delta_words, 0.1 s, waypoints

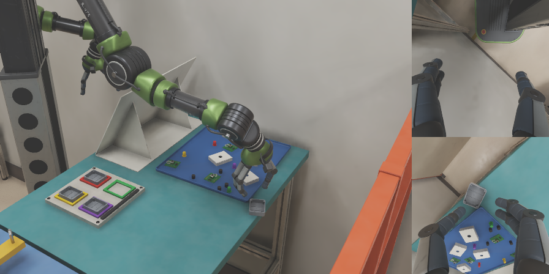R 141 750 1004, -1 100 1, -93 -1 -38, 53, tips 0 -36 145, 12 34 147, -12 34 146. L -433 750 1673, 12 99 1, -99 12 -8, 126, tips 0 75 145, 12 -74 147, -12 -74 147. Base. Camera 1695, 0 50 86, 100 -1 0

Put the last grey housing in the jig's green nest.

R right 10 down 25 away 5 cw 25 open 1t500499500i500500500m500500500 L right 0 tipaway 0 B500500500
